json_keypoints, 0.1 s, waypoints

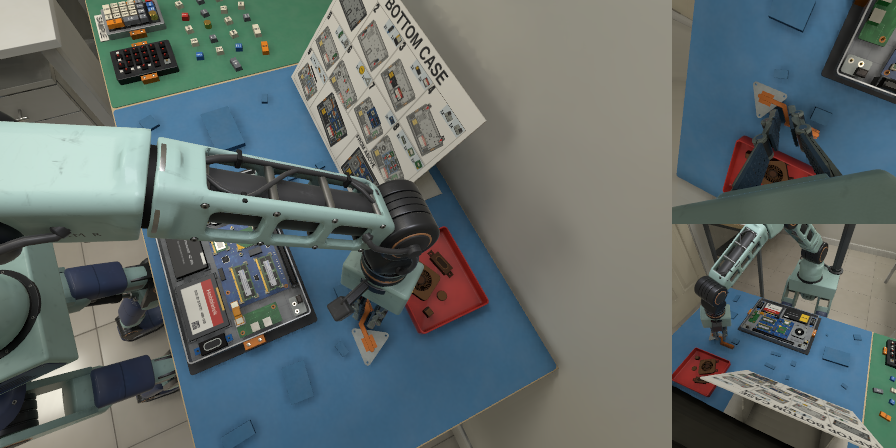R 576 -264 34, -8 -22 -97, -53 83 -15, 16. Camera 451 -280 632, 24 30 -92, 89 -45 8
{"arm": {"points": [585.9, -236.6, 150.9, 585.7, -278.5, 37.0, 566.6, -248.7, 31.7]}}

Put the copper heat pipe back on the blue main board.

{"arm": {"points": [582.7, -237.4, 143.1, 583.3, -279.3, 29.2, 564.0, -249.6, 23.8]}}
